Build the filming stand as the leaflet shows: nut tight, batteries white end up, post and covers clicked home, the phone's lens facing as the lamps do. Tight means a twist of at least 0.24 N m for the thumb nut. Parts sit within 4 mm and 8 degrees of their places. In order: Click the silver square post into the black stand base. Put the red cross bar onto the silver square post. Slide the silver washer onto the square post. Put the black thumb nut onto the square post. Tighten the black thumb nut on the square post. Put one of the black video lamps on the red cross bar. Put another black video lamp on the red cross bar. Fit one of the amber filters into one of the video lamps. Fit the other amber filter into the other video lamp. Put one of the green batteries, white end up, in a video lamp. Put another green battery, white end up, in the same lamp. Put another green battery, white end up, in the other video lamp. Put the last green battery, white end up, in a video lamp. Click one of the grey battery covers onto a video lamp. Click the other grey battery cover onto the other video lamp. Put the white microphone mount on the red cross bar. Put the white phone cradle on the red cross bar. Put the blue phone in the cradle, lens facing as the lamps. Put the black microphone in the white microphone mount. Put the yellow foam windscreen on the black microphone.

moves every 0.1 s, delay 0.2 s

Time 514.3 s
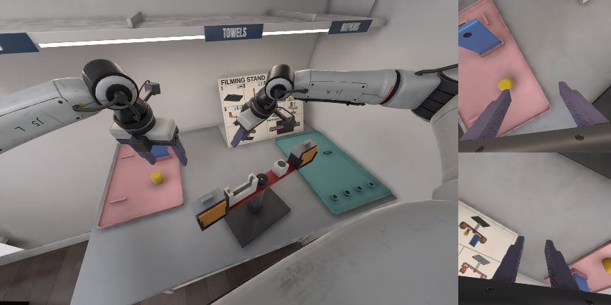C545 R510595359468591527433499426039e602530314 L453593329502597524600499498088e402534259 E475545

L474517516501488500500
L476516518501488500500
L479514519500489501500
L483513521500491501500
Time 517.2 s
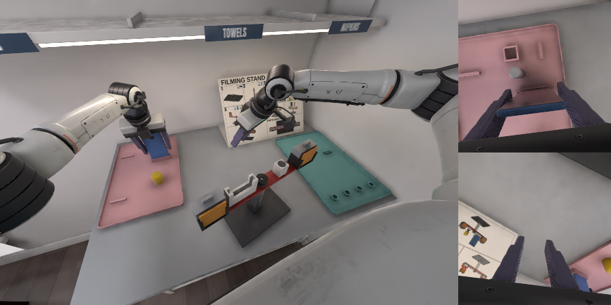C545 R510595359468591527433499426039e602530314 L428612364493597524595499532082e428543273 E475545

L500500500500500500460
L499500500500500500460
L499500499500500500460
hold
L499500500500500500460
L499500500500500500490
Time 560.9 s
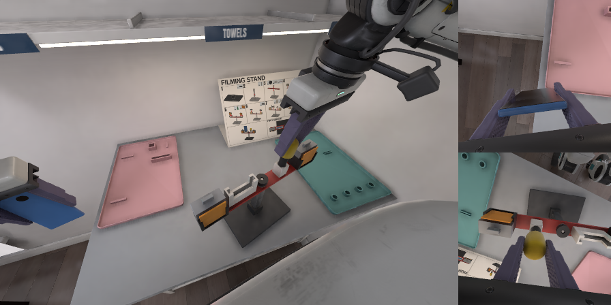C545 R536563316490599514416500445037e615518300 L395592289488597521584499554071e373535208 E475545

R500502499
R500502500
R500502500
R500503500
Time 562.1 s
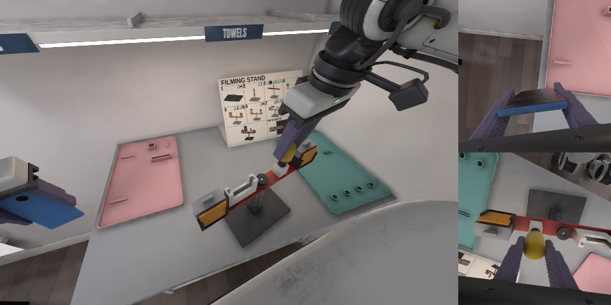C545 R536567316490598514416500445037e615519300 L395592289488597521584499554071e373535208 E475545

hold
hold
hold
hold
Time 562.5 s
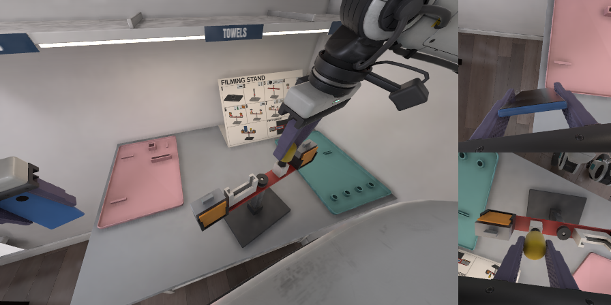C545 R536566316490599514416500445037e615519300 L395592289488597521584499554071e373535208 E475545

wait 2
R501501499
hold
R500502500
R500503501
R500504500
hold
R500500500
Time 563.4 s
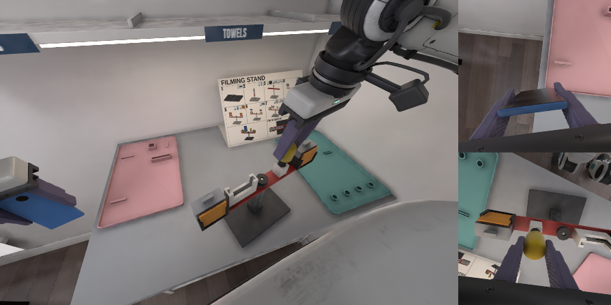C545 R536567316490598515416500445037e615519300 L395592289488597521584499554071e373535208 E475545

hold
hold
hold
hold
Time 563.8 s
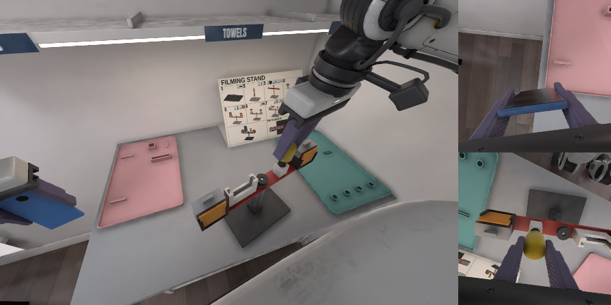C545 R536566316490599514416500445037e615519300 L395592289488597521584499554071e373535208 E475545

hold
R500501500500500500514
hold
hold
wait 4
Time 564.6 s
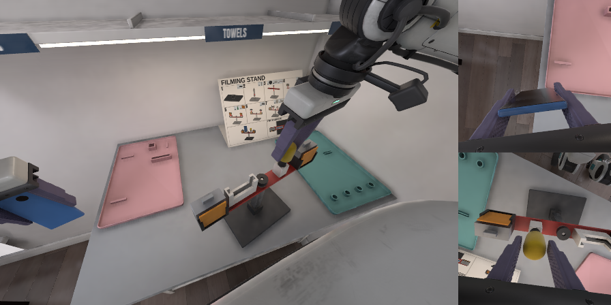C545 R536567316490599514417500445051e615519300 L395592289488597521584499554071e373535208 E475545

hold
R502490497
R503480495
R502476496
R502477500
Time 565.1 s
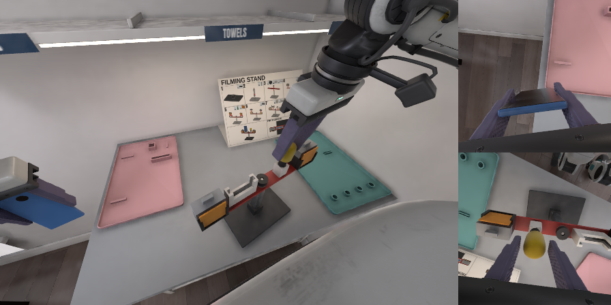C545 R537564315490599514416500445051e615519300 L395592289488597521584499554071e373535208 E475545

R503481509
R505485517
R507493523500501500500
R508500527500502500500
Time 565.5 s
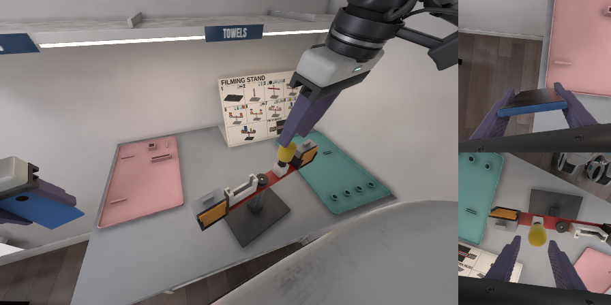C545 R538554317490599514416500445051e614516300 L395592289488597521584499554071e373535208 E475545

R510503529500503500500
R511505530500503500500
R513507531500503500500e503504499
R514509531501503500500
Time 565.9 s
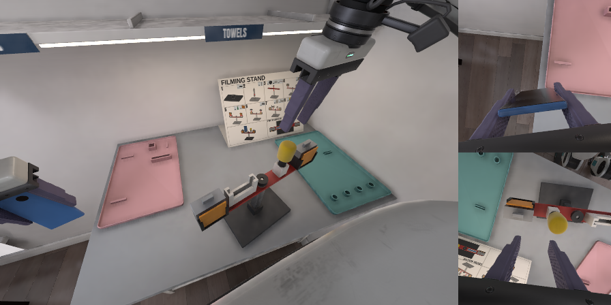C545 R542554329490599514415499448051e614518300 L395592289488597521584499554071e373535208 E475545

R513510528501503500500
R512512525501504500500
R512513524501504500500
R513514523501504500500
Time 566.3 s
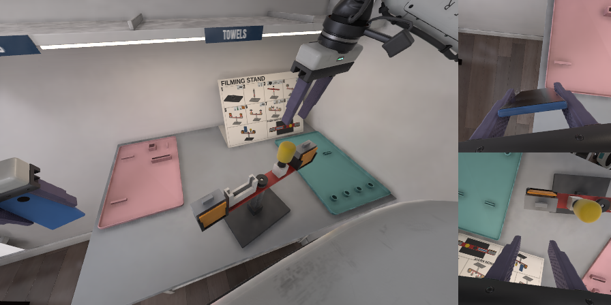C545 R547559342491599514413499452051e615521300 L395593289488597521584499554071e373535208 E475545

R514515521501504500500
R514516519500503499500
R513516517500503499500
R513516515501503500500
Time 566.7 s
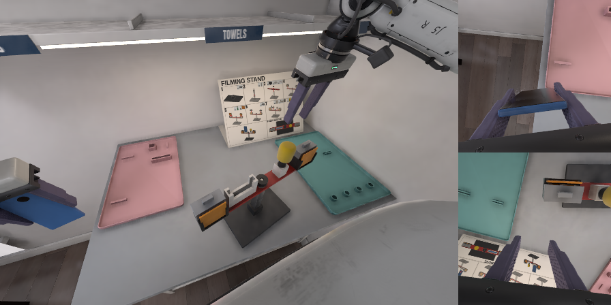C545 R553565351492599515410499457051e616524300 L395592289488597521584499554071e373535208 E475545

R513515512501503500500
R511513510
R506507506500501500500
hold
